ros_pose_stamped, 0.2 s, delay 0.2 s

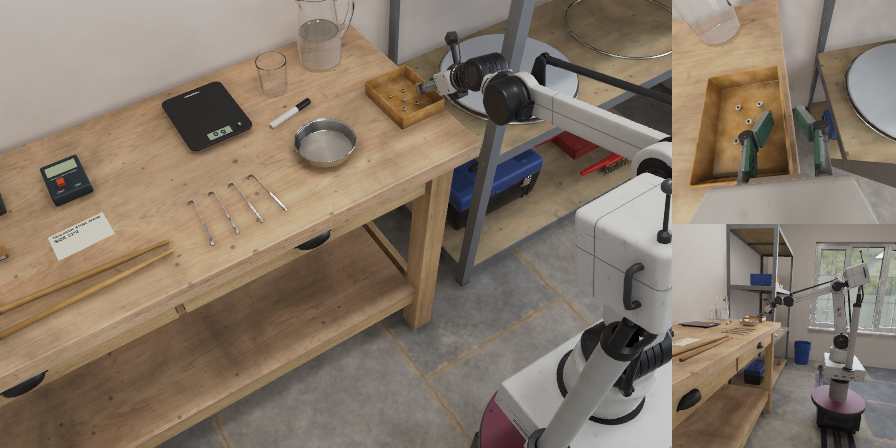R 791 -42 937, 77 1 -64, 1 -100 0, 35. Camera -201 778 1958, 55 -30 -78, -51 -86 -4
pose: {position: {x: 0.7915, y: -0.0421, z: 0.9365}, orientation: {x: -0.906, y: -0.006, z: -0.423, w: 0.004}}
gripper: {position: 0.0352}

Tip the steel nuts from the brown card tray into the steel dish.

pose: {position: {x: 0.7972, y: -0.0419, z: 0.9264}, orientation: {x: -0.906, y: -0.006, z: -0.422, w: 0.004}}
